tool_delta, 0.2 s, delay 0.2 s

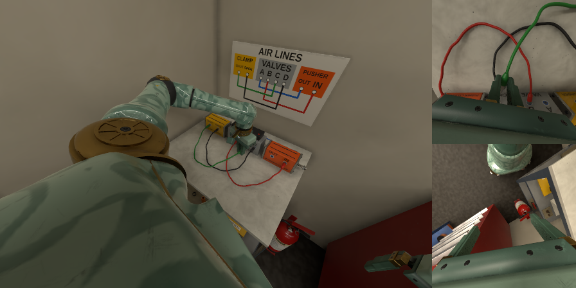R 365 401 -17, 0 100 0, -52 0 85, 110. L 116 497 455, 5 100 2, -58 1 81, 14. Base. Head 59 45. Camera 587, 0 70 71, 100 0 0

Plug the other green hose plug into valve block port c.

R500500500 L457537532497500472486 B500500500 E500500
